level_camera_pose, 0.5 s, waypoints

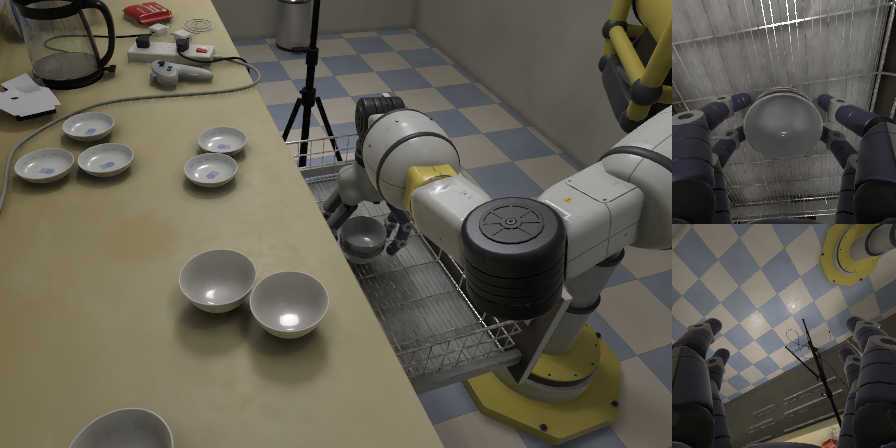R 618 318 1734, 0 100 0, -24 0 -97, 202, tips 29 -117 235, 29 116 235, -29 116 235, -29 -116 235. L 122 836 898, 0 100 0, 98 0 19, 108, tips 30 67 234, 29 -67 235, -29 -68 235, -29 66 235. Camera 1492, 5 66 75, 100 -7 0
R655579684500600500476500403202t500500500i500500500m500500500r500500500 L531709475500600500598500519108t500500500i500500500m500500500r500500500

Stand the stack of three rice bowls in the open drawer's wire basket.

L531705475500600500598500519120t500507500i500493500m500495500r500507500
